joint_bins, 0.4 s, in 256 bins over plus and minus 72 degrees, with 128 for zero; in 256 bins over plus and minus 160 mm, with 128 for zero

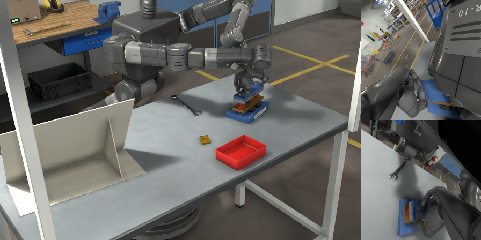R joints 105 2 -94 29 129 -112 -116, 567 -57 101, -1 1 -100, -87 49 1, 7, tips 19 31 106, 18 62 108, 7 45 63, -10 43 56, -22 42 51. L joints 126 16 -115 96 78 -82 110, 562 65 101, 0 0 -100, -86 -51 0, 7, tips 19 -32 106, 19 -62 108, 7 -45 63, -10 -43 56, -22 -42 51. Torso joints 179. Base. Camera 1407 -1534 909, -54 69 -47, 80 60 -4

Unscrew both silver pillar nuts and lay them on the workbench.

132 163 126 185 132 187 206 39 127 124 128 128 133 128 128 127 133 128 128 131 127 127 131 125 152 131 139 122 171 54 35 127 130 128 127 123 128 128 129 134 128 129 131 128 129 130 128 128 128 128
